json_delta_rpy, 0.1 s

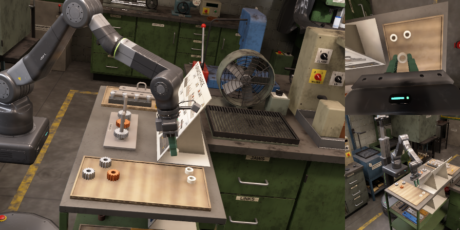R 667 -290 108, 25 -2 -97, -6 -100 0, 27. Base. Camera 540 -1416 737, 9 91 -41, 99 -3 13

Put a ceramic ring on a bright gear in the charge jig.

{"arm": {"position": {"x": -13.6, "y": 14.2, "z": 6.8}, "rotation": {"roll": -0.2, "pitch": -0.3, "yaw": 0.7}, "grip": 0.17}}
